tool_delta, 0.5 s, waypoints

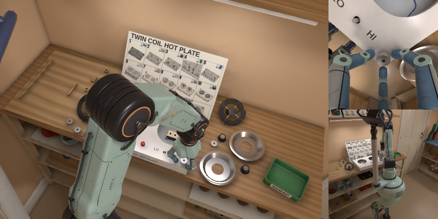R 117 951 481, 0 100 0, 100 0 -3, 37, tips 0 -26 147, 23 13 146, -23 13 147. Base. Camera 1030, 4 80 60, 100 -5 0

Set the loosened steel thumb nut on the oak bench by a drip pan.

R500500500500500565499t500500500i500500500m499500500 B500500500
